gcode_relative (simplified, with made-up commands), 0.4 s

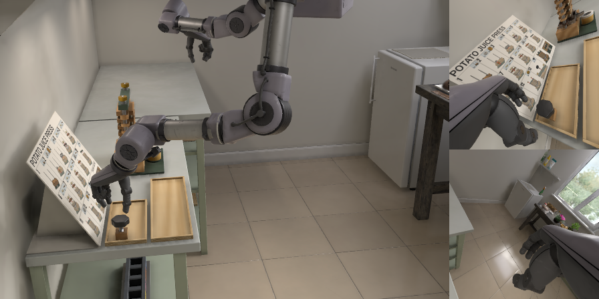R 540 -494 332, 0 0 -100, -60 -80 0, 39, tips 14 20 124, 23 74 125, 5 73 126, -11 40 66, -27 38 59. L 433 359 127, 0 0 -100, -97 26 0, 54, tips 15 -12 124, 24 -81 125, 5 -81 125, -11 -40 66, -27 -38 59. Base. Camera -246 1379 757, 32 -87 -37, -94 -34 -2

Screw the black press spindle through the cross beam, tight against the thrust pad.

T1 G91 G1 X0.0 Y0.0 Z0.0 A0.0 B0.0 C0.0 S39.7
T2 G91 G1 X0.0 Y0.0 Z0.0 A0.0 B0.0 C0.0 S54.1
M100 (base) -1.9 -15.5 -2.8
